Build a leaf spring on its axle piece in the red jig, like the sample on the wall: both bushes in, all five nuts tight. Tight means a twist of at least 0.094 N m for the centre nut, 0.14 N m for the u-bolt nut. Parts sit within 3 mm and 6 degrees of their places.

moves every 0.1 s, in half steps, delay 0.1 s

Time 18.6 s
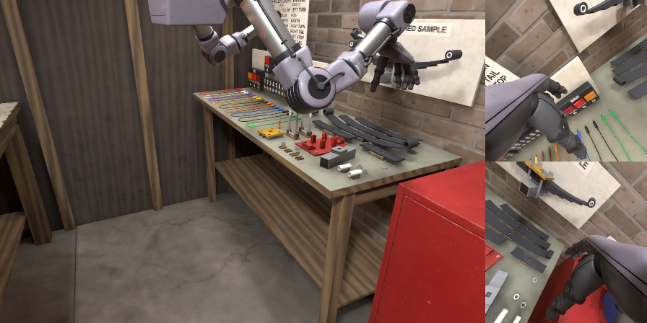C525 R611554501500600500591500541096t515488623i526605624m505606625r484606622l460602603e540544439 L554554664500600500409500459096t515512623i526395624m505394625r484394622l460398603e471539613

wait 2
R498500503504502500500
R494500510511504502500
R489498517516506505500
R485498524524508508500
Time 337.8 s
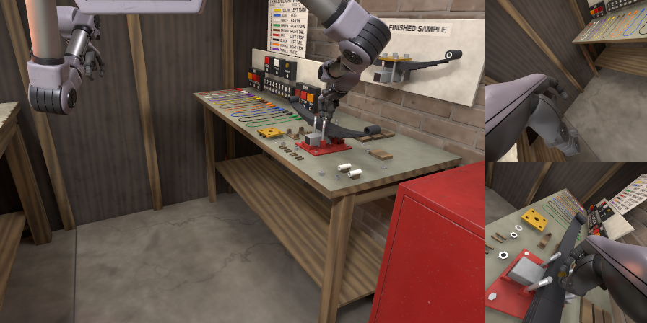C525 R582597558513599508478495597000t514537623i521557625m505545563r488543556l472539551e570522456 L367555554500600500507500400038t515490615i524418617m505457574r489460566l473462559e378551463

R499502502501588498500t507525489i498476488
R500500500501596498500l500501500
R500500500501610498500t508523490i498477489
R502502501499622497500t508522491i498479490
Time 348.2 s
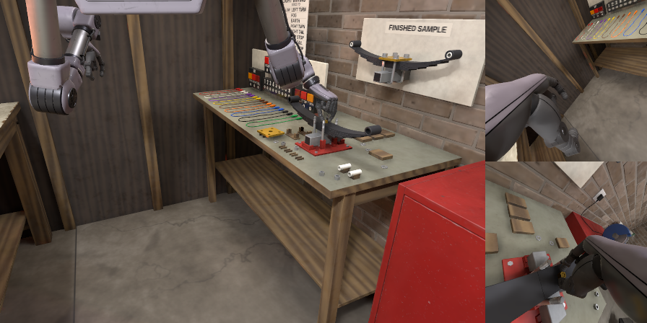C525 R582597558502599485597494476003t514534623i522560625m505545563r488543556l472540551e535543489 L367555554500600500507500400038t515490615i524418617m505457574r489460566l473462559e378551463

R498502496500372500500
R499502497500372500500i500498499
R500502496500372500500t500499500
R500502496499374502500
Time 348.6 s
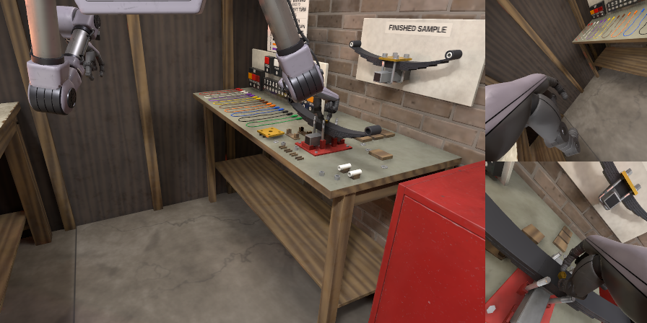C525 R582597558514599491580494560006t513532623i522560624m505545563r488543556l472540551e548541463 L367555554500600500507500400038t515490615i524418617m505457574r489460566l473462559e378551463

R499500494501378503500
R500500496501390503500
R501500498502402501500
R504500500502416501500
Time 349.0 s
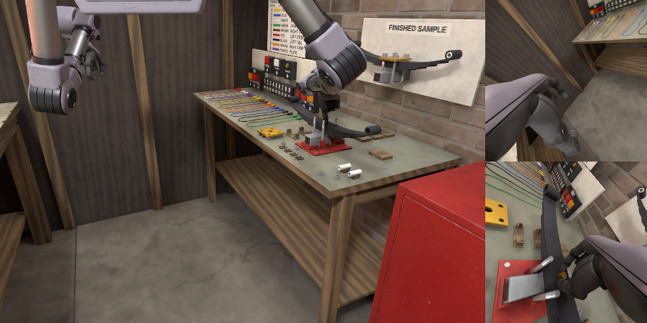C525 R582597558516599504510495599005t514532623i522559624m505545563r488543556l472540551e566526454 L367555554500600500507500400038t515490615i524418617m505457574r489460566l473462559e378551463

R506500499501426503500t500499500i500501500m500499502r500499502l500499501
R506500499499432502500t501498501i500504502m500499505r500498504l500499503
R503500499500432500500t501501501i500501501m500499511r500497510l501498509
R501500498500428500500t501502501i500498501
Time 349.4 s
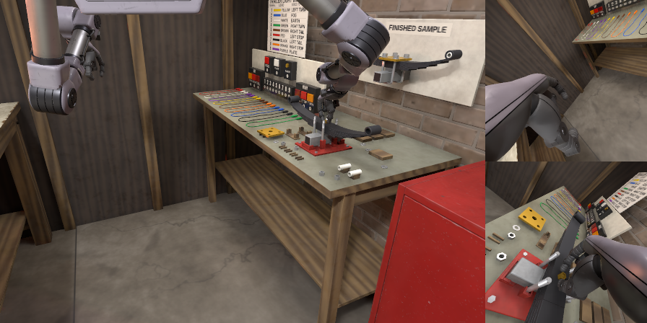C525 R582597558512599511459494591006t514531623i522561625m505544566r488541558l473539553e575516460 L367555554500600500507500400038t515490615i524418617m505457574r489460566l473462559e378551463

R498500499499426502500t501503501i500496500
R497500501499432502500t501504499i500494498l500500501
R496500502501456503500t502517494i499483492m500500498r500501498l500500498
Rt502524490i498478489m500500497r500500497
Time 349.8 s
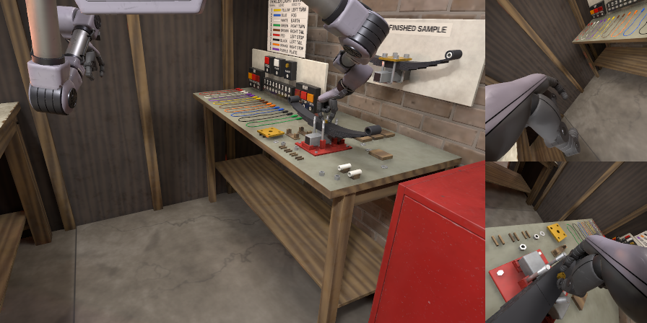C525 R582597559506599515422495562003t516532624i521557625m505544574r489540566l473538560e575516470 L367555554500600500507500400038t515490615i524418617m505457574r489460566l473462559e378551463

Rt502527489i498480490m500500497l500500497
R498502503499506502500t504531486i498476487m500500497r500500497
R500502504500530500500t506531485i498476486m500500497r500500497l500500498
R501502503498556499500t506529486i498477487m500500497l500500498
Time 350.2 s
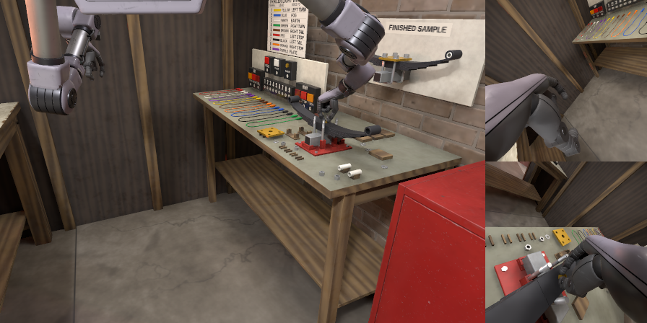C525 R582597558504599515422494563000t514536623i521552623m505544570r489540562l473538556e575516469 L367555554500600500507500400038t515490615i524418617m505457574r489460566l473462559e378551463

R502502501499568497500t505524490i498481490m500500497r500500497l500500498
R502502501501572498500t505521492i499482492m500500497l500500498
R502502501503570499500t505519493i499483492m500500497r500501497l500501498
R502502501503570499500t505517494i499485493m500500497l500501498
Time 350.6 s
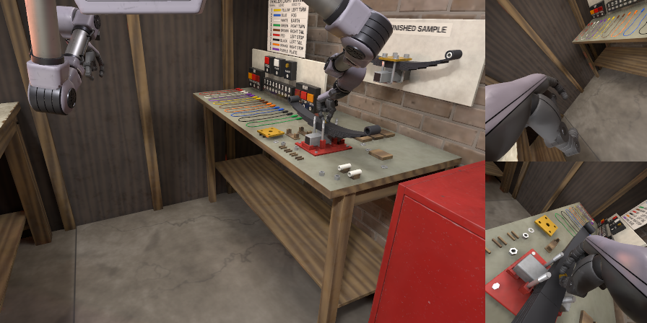C525 R582597558511599510459495591000t513538623i521553624m505544566r489540559l473538554e574518458 L367555554500600500507500400038t515490615i524418617m505457574r489460566l473462559e378551463

R504500505501572498500t504512496i499490496l500501498
R505500503499582497500t504510497i499493497m500501498r500501499
R506502502499592497500t504508497i500494497l500501499
R506502502500602496500t504507498i500495498r500501499
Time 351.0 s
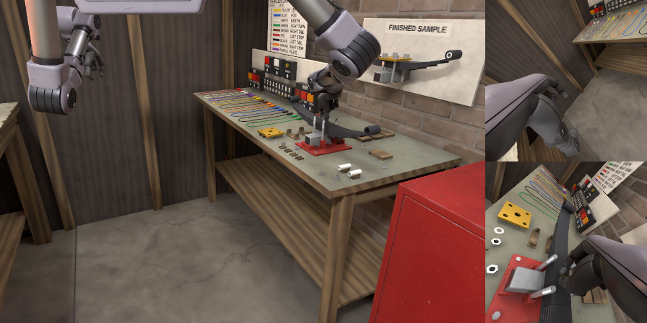C525 R581597558514599503513495599000t514537623i521553624m505544563r488541557l473539552e562530455 L367555554500600500507500400038t515490615i524418617m505457574r489460566l473462559e378551463

R507502500500614496500t501507498r500502499l500501499
R507502497499624497500t501511497i499490496
R505502496497628498500t501513495i499487494r500501500
R506504494497630498500t501513495
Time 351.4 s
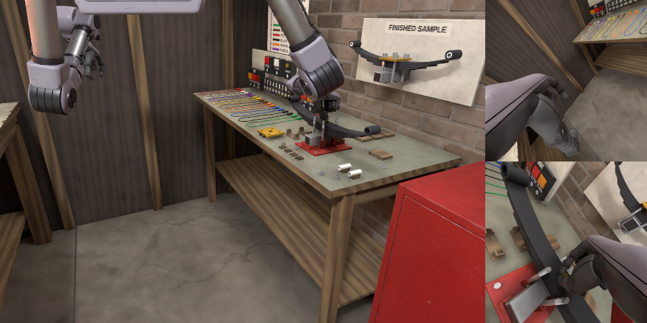C525 R581597559512599493580494560000t516540623i521554624m505545563r488543556l472540551e544543469 L367555554500600500507500400038t515490615i524418617m505457574r489460566l473462559e378551463

R503504495497628498500t500509496i499488495
R503506492496628500500t500506498i499490496
R498506492494626501500
R495506490494602501500t501505499i499493497m500500501l500500501
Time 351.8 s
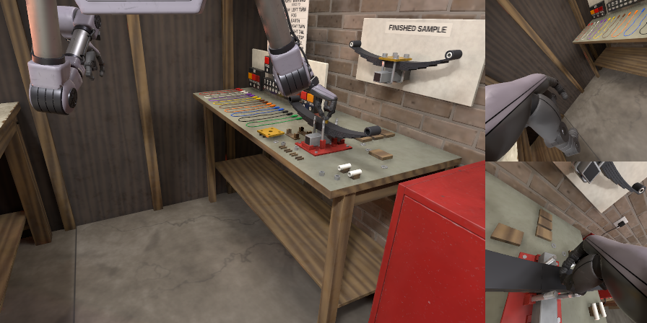C525 R582597559501599487596495473000t515543621i521551623m505545563r488543556l472540551e534540497 L367555555500600500507500400038t515490615i524418617m505457574r489460566l473462559e378551463

R493506489494558501500t501498500i500500499m500499504r500498504l500499503
R494506487494498501500t500490502i501509501m500499506r500497506l501498507
R493508489496434500500t500486503i501512502m500498508r501496508l500499506
R495508490497392501500t499486503i501512503m500499508r500498507l500499505
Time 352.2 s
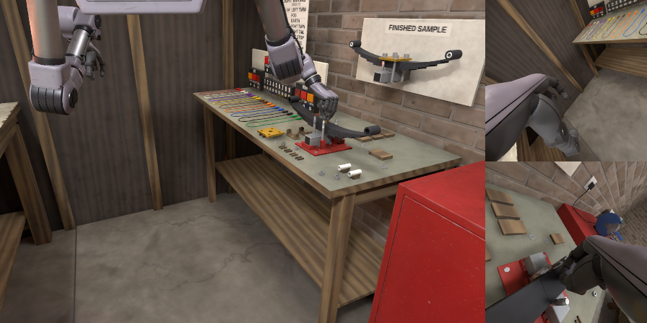C525 R582596559497599486583494445000t516541622i521553623m505544566r488541559l473539554e533537504 L368555555500600500507500400038t515490615i524418617m505457574r489460566l473462559e378551463

R496508491497376501500t499488502m500500506r500500504l500499503
R502504494500372500500t499493501r500501502l500499502
R500504496500370500500i500499500
R499504494499368502500
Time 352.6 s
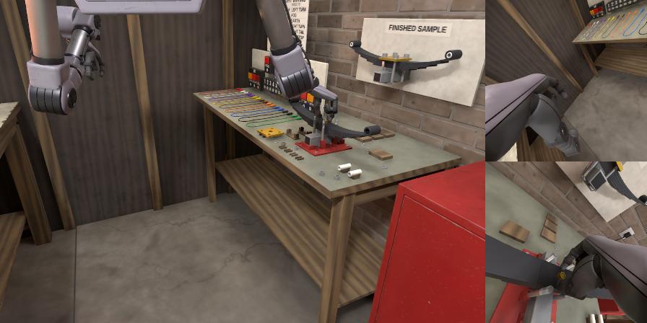C525 R582597558511599488594494532012t515528624i522565626m505543574r489540566l473537559e542544471 L367555554500600500507500400038t515490615i524418617m505457574r489460566l473462559e378551463

R499506494499372502500
R500504496502378501500
R500504493502388501500t499499501
R500504496502396501500
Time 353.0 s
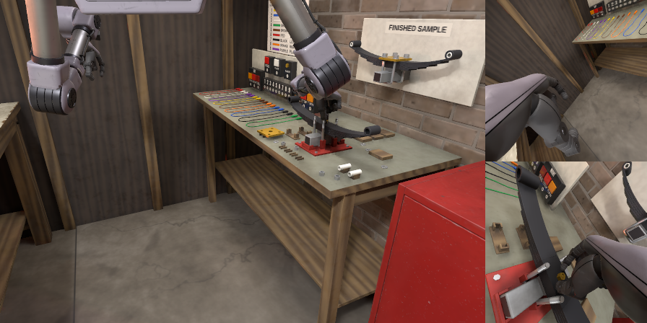C525 R582597558517599499536495593011t515528624i522563626m505543574r489540566l473537560e561531455 L367555554500600500507500400038t515490615i524418617m505457574r489460566l473462559e378551463

R502504497502410501500t499499501
R502504497501422503500
R503506495501428503500t499499500
R504506498502430501500t500502500i500497500
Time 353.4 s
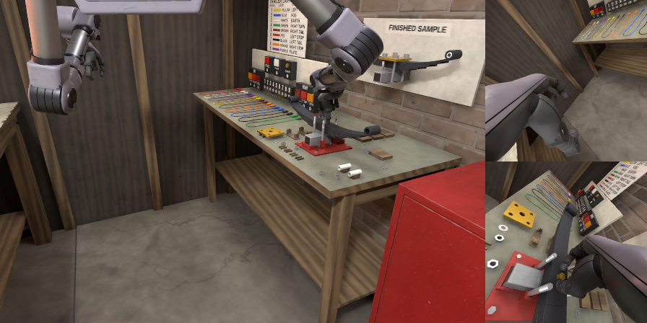C525 R582597558513599508476495597009t515529625i522563626m505543574r489540566l473537560e573519457 L367555554500600500507500400038t515490615i524418617m505457574r489460566l473462559e378551463

R503506499502430501500t499505500i499494500
R500504500502426501500t499504500
R497504501501426503500i500497499
R496504500501442503500t501511496i499487495m500500498r500500499l500500499
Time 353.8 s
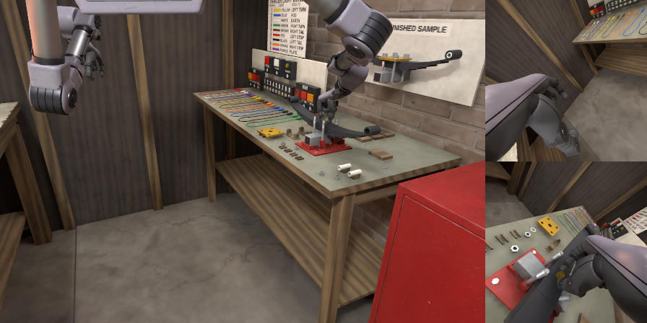C525 R583597559509599513438495578003t515534625i522560626m505543574r489540566l473537560e576515464 L367555554500600500507500400038t515490615i524418617m505457574r489460566l473462559e378551463

R496502500501468503500t502521491i498478489m500500497r500500497l500500497
Rt502518493i498482492m500500497
Ri499485493m500500497r500500497
Rt505513496i499489496m500500497r500500497l500500498
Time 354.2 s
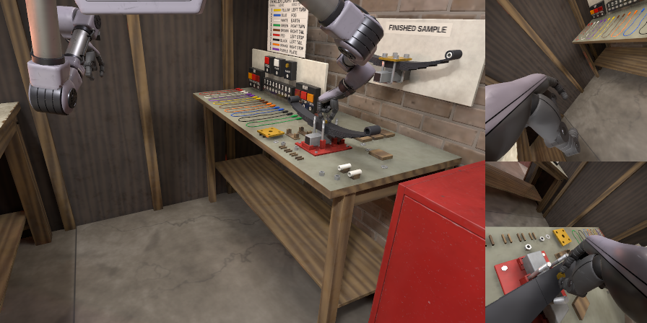C525 R582597559504599515419494559000t513535623i521556625m505544572r489540563l473537557e574517471 L367555554500600500507500400038t515490615i524418617m505457574r489460566l473462559e378551463

Rt505508498i500494498m500500497l500500498
Rm500500497r500500497l500500498
Ri499492497m500500497r500501497l500500498
Rt503507498i499494498m500500497l500501498
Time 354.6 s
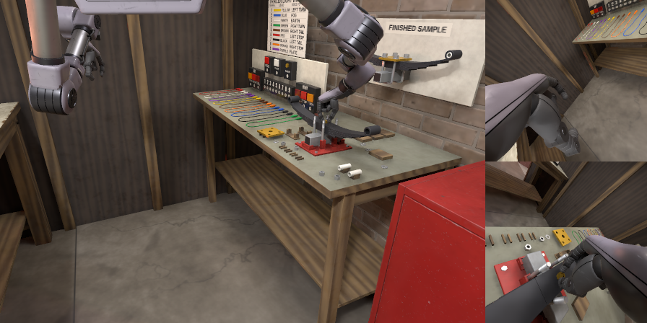C525 R582597559504599515419494559001t514534624i521557625m505544568r489540560l473537555e574517472 L367555554500600500507500400038t515490615i524418617m505457574r489460566l473462559e378551463

R500502500500518500500m500500497r500501497l500501498
R500502500500546500500m500500497r500501498l500501498
R499502497500566500500t503508497m500501498
R499504497501572498500t503510497i499491497m500501498r500501499l500501499
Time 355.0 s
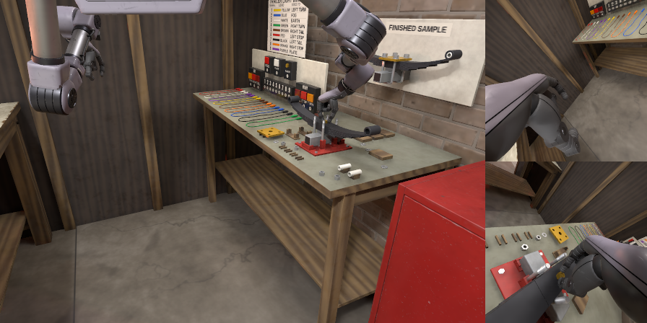C525 R582597559507599513433495574001t514534624i521557625m505544564r488542557l473538552e576515465 L367555554500600500507500400038t515490615i524418617m505457574r489460566l473462559e378551463

R498502499501572498500t503512496i499489495m500501499r500501499
R497502498502570501500t504515495i499486494l500501499
R497502501503570499500t504518493i499483492l500501499
R497502501501576498500t505522491i498480490
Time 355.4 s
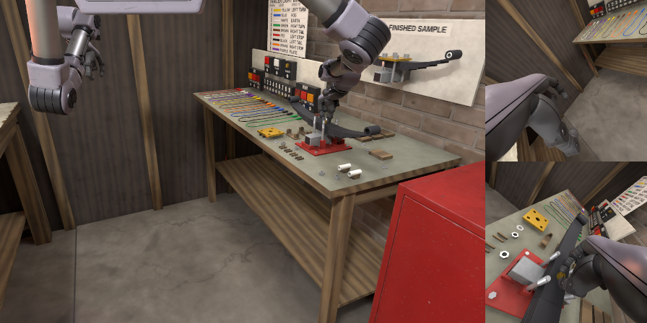C525 R582597558512599508477495597001t514535623i521557625m505545563r488543556l472539551e570522456 L367555554500600500507500400038t515490615i524418617m505457574r489460566l473462559e378551463

R497502501501586498500i498479490
R499502502501598498500t506524490i498477489
R500502500501610498500t507523491
R500502500499618497500t507517494i499483492
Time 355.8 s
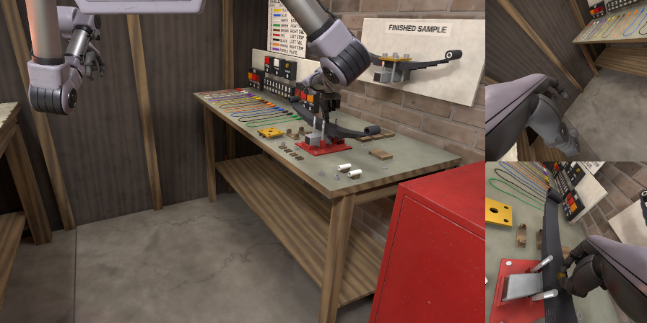C525 R582597558515599501530495595000t513539622i521553624m505545563r488543556l472540551e560532455 L367555554500600500507500400038t515490615i524418617m505457574r489460566l473462559e378551463

R498508496499628497500t505511496i499486493
R497510498498628499500t504507498i499490496m500501499r500501499l500501499
R496510500498628499500t503498501i500498499m500501498
R494510498498626499500t504497501i500499499m500500499
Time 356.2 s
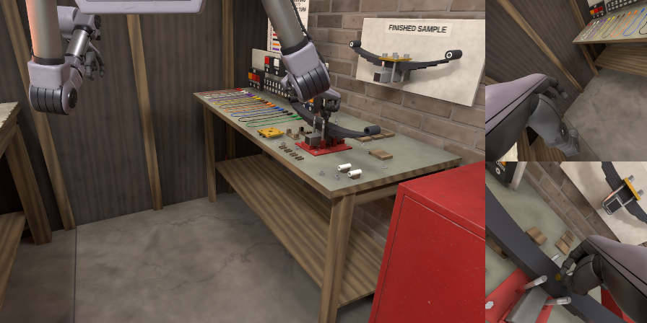C525 R583596558509599489595495530000t512542621i521552624m505545562r488543555l472541550e539544478 L367555554500600500507500400038t515490615i524418617m505457574r489460566l473462559e378551463

R493510500497630501500i500501500m500499502r500499501l500499501
R493510500497624501500r500499502l500499502
R493508500496580500500t504495502i500502501m500499504r500498504l500498503
R492508497497532501500t504492503i501507502m500500506r500497506l501498505
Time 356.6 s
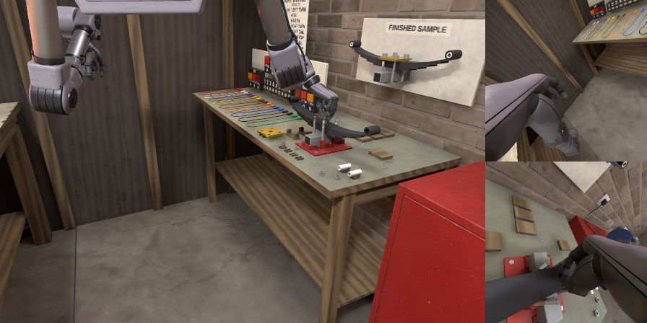C525 R582596558498599486589495454000t512541621i521553623m505545563r488543556l472540551e534539499 L367555554500600500507500400038t515490615i524418617m505457574r489460566l473462559e378551463

R493510496497464501500t502489503i501510502m500500506r500498507l501498507
R496512495499410502500t501488503i501510502m500500506r500498507l500499507
R497510493498382499500t500493501i501508501m500500505r500500505
R500502496500372500500m500499504
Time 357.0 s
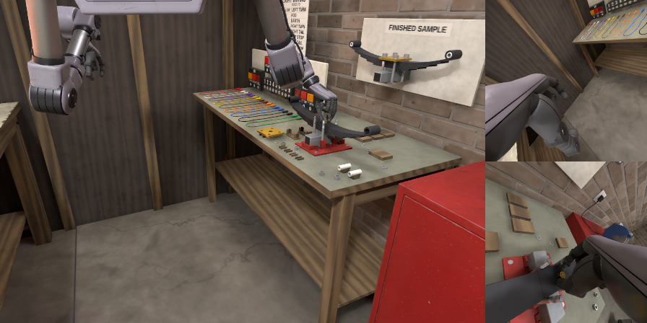C525 R582597558500599484594494467006t515532624i522562626m505544570r489540563l473538558e534541496 L367555554500600500507500400038t515490615i524418617m505457574r489460566l473462559e378551463

R500502496500372500500i500501500
R500502496500370500500i500499500
R500504496500372500500i500498500
R499504497502374501500
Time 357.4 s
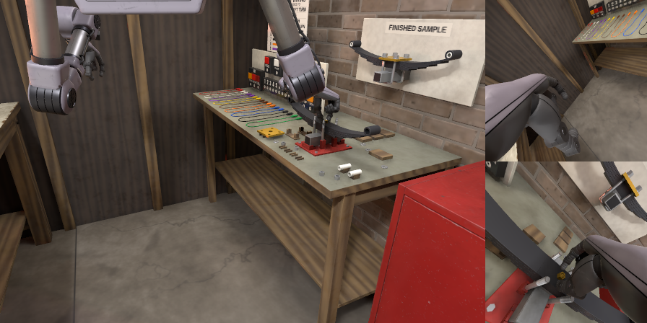C525 R582597558514599491578494562010t516529624i522565626m505543574r489540566l473538560e548541463 L367555554500600500507500400038t515490615i524418617m505457574r489460566l473462559e378551463

R500504496502382501500t499498501
R503502495502394501500
R502502497502406501500t498497501
R504504498502416501500
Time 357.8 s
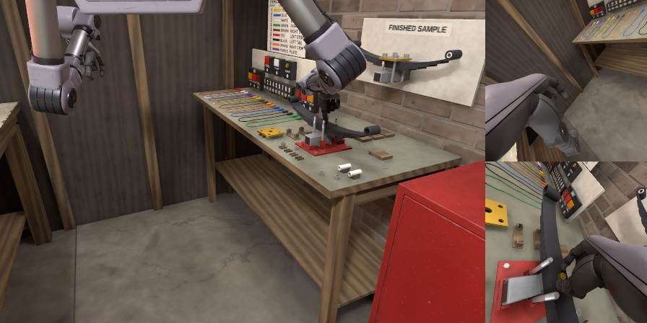C525 R582597559516599504509495599009t515530625i522564626m505543574r489540566l473538560e566526455 L367555554500600500507500400038t515490615i524418617m505457574r489460566l473462559e378551463

R504504498499426502500
R507504497499428502500t499500500i500499500
R506504499499428502500t499505500i499495500
R503504499502428501500t500505500i500494500
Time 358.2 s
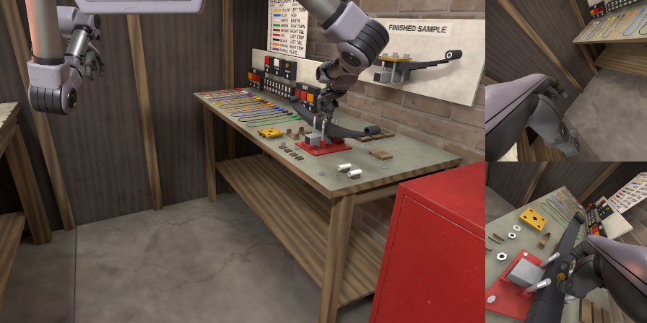C525 R582597559512599511458495590008t515530624i522563626m505543574r489540566l473538560e575516461 L367555554500600500507500400038t515490615i524418617m505457574r489460566l473462559e378551463

R500502500502428501500t500504500
R498502499501434503500t501508498i499491497r500500499l500500499
R497502501501458503500t502518493i499480491m500500497r500500497l500500497
R498502499501484503500t502523491i498477489
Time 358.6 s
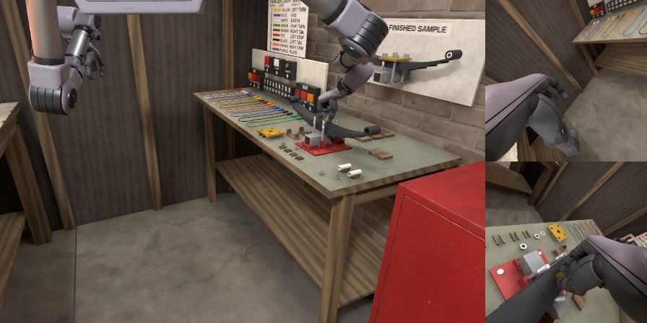C525 R582597559505599515421494562002t515534624i521558626m505543574r489540566l473538559e575517471 L367555554500600500507500400038t515490615i524418617m505457574r489460566l473462559e378551463

Rt502514495i499487495m500500497r500500497
R500500500500508500500t503509497i499492497m500500497r500500497l500500498
R502500501498536499500t505505499i500496499m500500497l500500498
R502502501498560499500t504504499i500497499m500500497r500500497l500500498
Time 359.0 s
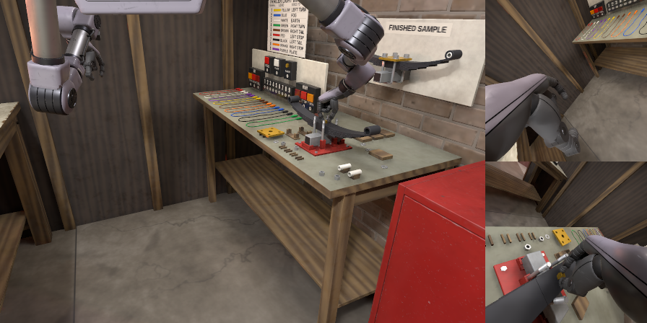C525 R582597559504599516421494561000t513535624i521556625m505543570r489540562l473538557e575517471 L367555554500600500507500400038t515490615i524418617m505457574r489460566l473462559e378551463

R501502498500572500500t504506498i500495498m500500497r500500497l500500498
R499502497502572501500t502507498i499493497m500500497l500501498
R497502498503570499500t502508498i499491497m500500497r500501498l500501498
R496502500501570498500t503512496i499487495r500501498l500501498
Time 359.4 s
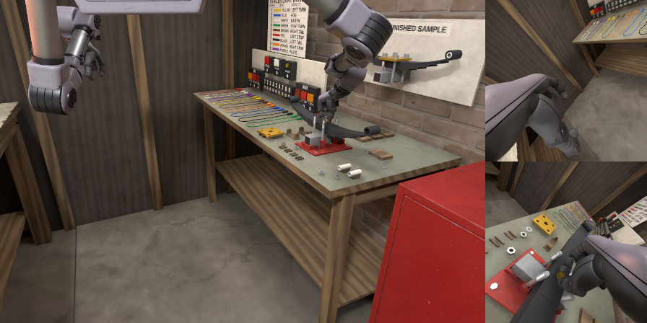C525 R583597558511599510462495592000t514535624i521558625m505543566r489540559l473538554e573518458 L367555554500600500507500400038t515490615i524418617m505457574r489460566l473462559e378551463

R496502500501570498500t504517494i499482492m500501498l500501498
R498502499501580498500t505519493i499481491r500501499
R498502499501592498500i498482492r500501499l500501499
R498502499501604498500t506517494m500501499l500501499
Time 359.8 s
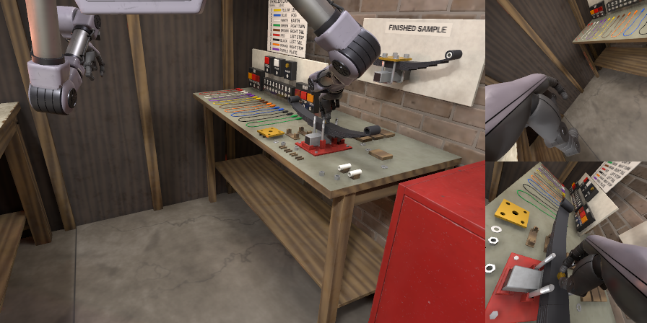C525 R582597558515599503514495599000t513536623i521557625m505544564r488542557l472539552e562530455 L367555554500600500507500400038t515490615i524418617m505457574r489460566l473462559e378551463

R500502500499614497500r500501499
R500502500499624497500i499483493
R498502499498628499500t506515495
R498502499497630498500i499485494
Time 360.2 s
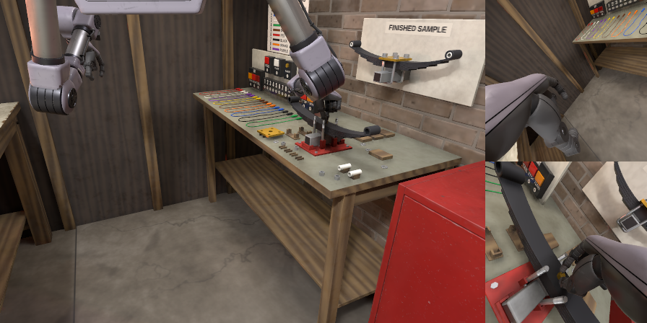C525 R582597558512599493582494557000t513536623i521557625m505545563r488543556l472540551e544543469 L367555554500600500507500400038t515490615i524418617m505457574r489460566l473462559e378551463

R497502501497626498500t506514495
R497502501496628500500t506513495i499486494
R497502501496626500500t506513496i499487495
R497500501496600500500t502505499i499495498r500500501
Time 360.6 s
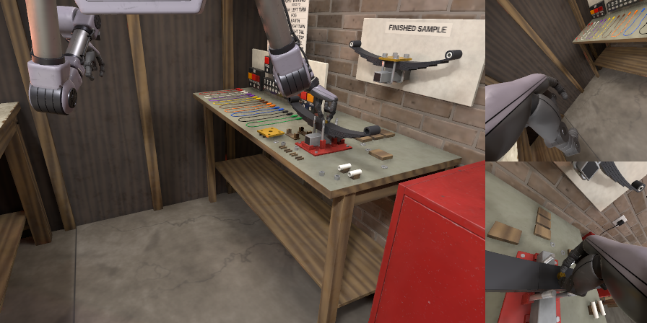C525 R582597558501599486596495472000t514537623i521555624m505545563r488543556l472540551e534540497 L367555554500600500507500400038t515490615i524418617m505457574r489460566l473462559e378551463

R497500498496556500500t499498501i500503501m500500501l500500501
R496502495496492500500t499497501i500503501
R495502492497428501500t499497500i500503500
R495504492497390501500t499498500i500502500
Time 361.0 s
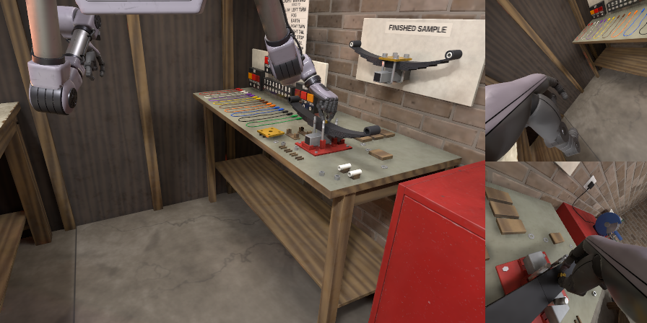C525 R582597559498599485584494445000t514536624i521557625m505545563r488543556l472540551e533537503 L367555555500600500507500400038t515490615i524418617m505457574r489460566l473462559e378551463

R500504493497374501500t500498500i500501500
R499502497500370500500t500496500i501503500
R500502496500372500500t500495500i500503500
R499502494500372500500
